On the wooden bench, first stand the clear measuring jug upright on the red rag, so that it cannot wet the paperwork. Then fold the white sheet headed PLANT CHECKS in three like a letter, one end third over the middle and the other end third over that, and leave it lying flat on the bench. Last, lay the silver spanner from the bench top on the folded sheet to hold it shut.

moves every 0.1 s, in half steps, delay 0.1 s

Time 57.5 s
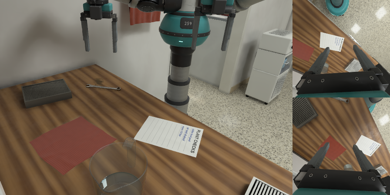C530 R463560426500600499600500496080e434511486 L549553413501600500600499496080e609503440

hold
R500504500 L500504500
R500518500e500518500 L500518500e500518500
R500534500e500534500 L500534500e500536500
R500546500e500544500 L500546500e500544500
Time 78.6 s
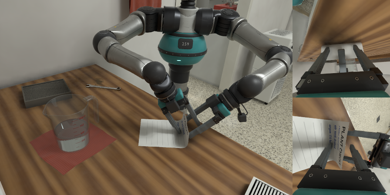C530 R539616397556583498583444497059e462560449 L537617398429571503496500400080e626569445

R494502500500500473500 L477504501
R496504502499500480500 L480508498
R499506501500500489500 L483510498
L486510501
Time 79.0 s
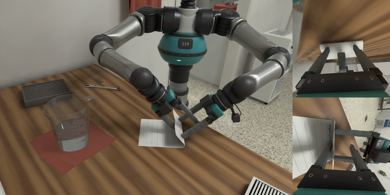C530 R538615397569572497572431498059e457566453 L532618398429571503496500400080e622570444

R500508500501500499509 L489510500
R500502500501500501500
R493498502500500506511 L497504500
R477498501502500510500 L497504500
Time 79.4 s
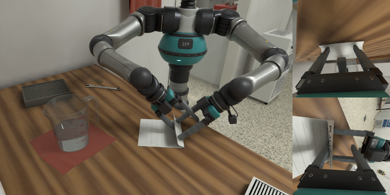C530 R538614397569572497572431498072e457566453 L530620399429571502496500400080e621570443

R460500502502500513505
R455500502501500520500 L497502500
R453506503501500528500 L497504500
R455508502501500534500 L499504499
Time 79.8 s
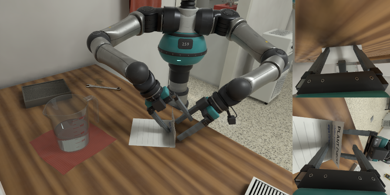C530 R530614397559581498581441497079e456562454 L529620399429571503496500400080e621571443

R455510502502500537492 L500504500
R463512502502498537500e516464482
R473516500502498537479e525470479
R482518499501500534500
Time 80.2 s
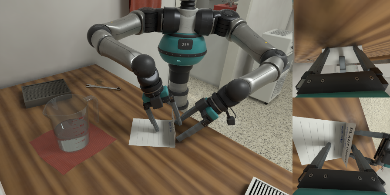C530 R520617398532595499595468497062e459554450 L529621399429571503496500400080e620571443

R487518499501500528487
R492518500501500520500
R496512499499500513500
R497506500
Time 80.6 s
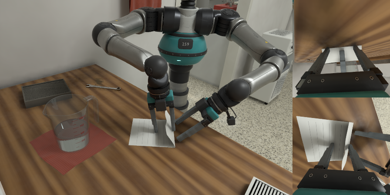C530 R518621398516599499599484497049e463553447 L529621399429571503496500400080e620571443

hold
hold
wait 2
R496504502500500500490
R493506502500500500490 L499498499
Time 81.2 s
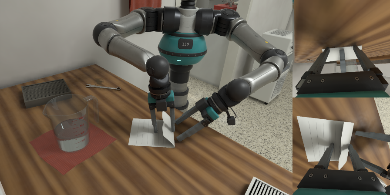C530 R518621398515599499599485497044e463552447 L529621399429571502496500400080e620571443

R493506502501500501490 L499490499
R494504500502500504493 L496482502
R497504500502500515500 L486486512
R497502500501500525514 L475494521500502500500
